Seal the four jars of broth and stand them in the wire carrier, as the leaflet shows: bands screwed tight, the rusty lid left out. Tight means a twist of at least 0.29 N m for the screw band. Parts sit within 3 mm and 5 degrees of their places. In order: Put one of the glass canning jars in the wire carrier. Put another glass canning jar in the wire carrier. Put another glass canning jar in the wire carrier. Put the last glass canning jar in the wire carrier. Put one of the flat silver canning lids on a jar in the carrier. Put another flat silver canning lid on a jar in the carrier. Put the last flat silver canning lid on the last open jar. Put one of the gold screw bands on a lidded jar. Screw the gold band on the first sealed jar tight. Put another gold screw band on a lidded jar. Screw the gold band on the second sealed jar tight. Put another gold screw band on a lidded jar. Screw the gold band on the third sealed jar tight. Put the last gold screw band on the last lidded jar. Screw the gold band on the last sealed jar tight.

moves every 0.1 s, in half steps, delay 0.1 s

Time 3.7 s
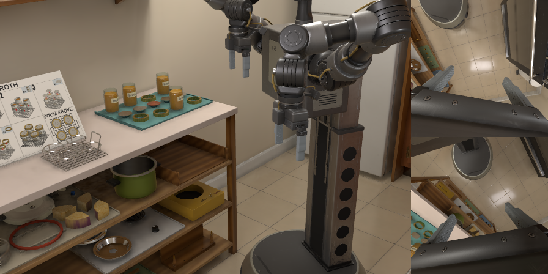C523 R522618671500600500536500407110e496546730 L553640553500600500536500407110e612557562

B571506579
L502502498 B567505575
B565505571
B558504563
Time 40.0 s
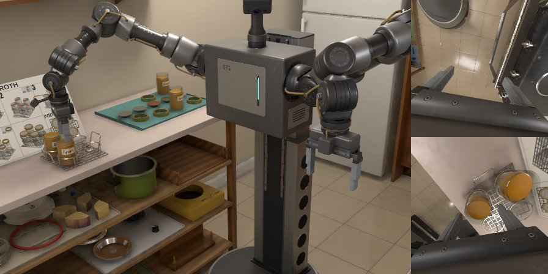C523 R365670666500600500453500588080e405572708 L573644520500600500571500429110e624560552

R514484599
R520490616
R523492620
R522494618
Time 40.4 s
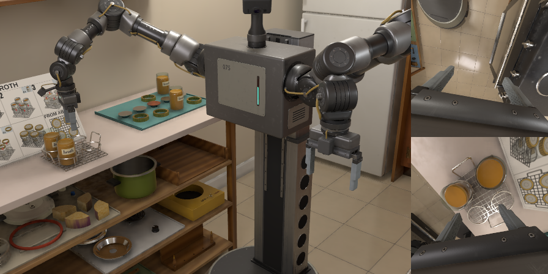C523 R368666684500600499453500588084e408570726 L572644520500600500571500429110e624560552

R523498620
R523498622
R525498619
R525498619
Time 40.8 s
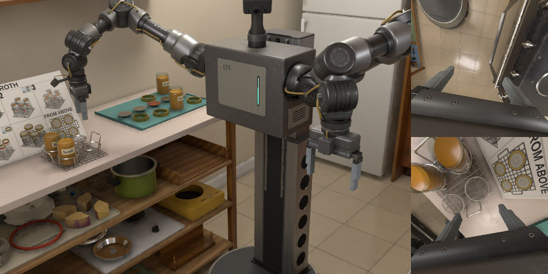C523 R372665707500600499453501588084e414573748 L573644520500600500571500429110e624560552

R525498619502500500504e551506579
R525498619e555496568
R525498619
R527498621
